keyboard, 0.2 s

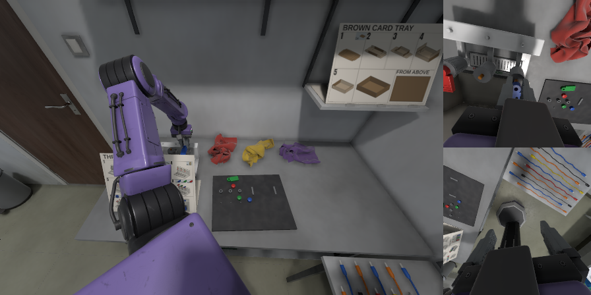R 371 290 -5, 0 100 0, 60 0 -80, 94. L -195 594 605, 0 100 0, 100 0 -5, 20. Base. Head 53 45. Camera 783, 0 71 70, 100 0 0

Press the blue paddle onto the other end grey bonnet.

L> x8
